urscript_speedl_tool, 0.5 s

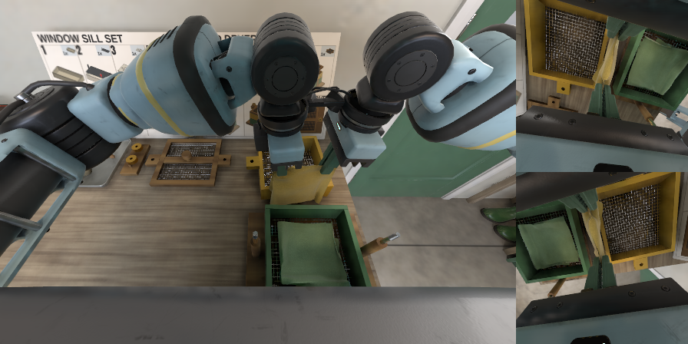R 140 298 231, -10 99 2, -5 -3 100, 4. L 48 299 227, 10 99 4, 6 3 -100, 3. Base. Head 0 54. Camera 449, 0 81 59, 100 0 0

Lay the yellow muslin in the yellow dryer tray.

speedl(in_tool([-0.010, 0.098, 0.089, -0.17, 0.00, -0.02]), a=5) # right
rq_move(243) # right
speedl(in_tool([-0.009, -0.097, 0.093, 0.18, 0.01, 0.03]), a=5) # left
rq_move(255) # left
set_base([0.000, 0.000, 0.000])
set_head([0.00, 0.00])
